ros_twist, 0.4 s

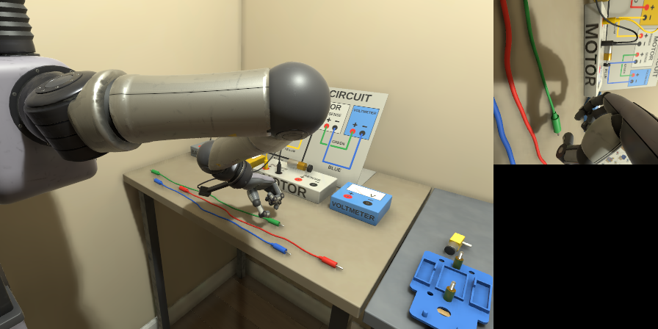R 407 -260 31, 3 -62 -79, 100 6 -1, 14, tips 14 21 91, 14 58 91, 5 36 62, -8 34 55. Base. Camera -87 -581 404, 71 58 -39, 64 -77 1

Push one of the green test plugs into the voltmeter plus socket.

twist: {linear: {x: 0.005, y: 0.000, z: -0.024}, angular: {x: 0.01, y: -0.02, z: -0.02}}
gripper: {position: 0.014}
thumb: {thumb_x: 0.000, thumb_y: 0.000, thumb_z: 0.000}
index: {index_x: 0.000, index_y: 0.000, index_z: 0.000}
middle: {middle_x: 0.000, middle_y: 0.000, middle_z: 0.000}
ring: {ring_x: 0.000, ring_y: 0.000, ring_z: 0.000}
cmd_vel: {linear: {x: 0.000, y: 0.000}, angular: {z: 0.000}}
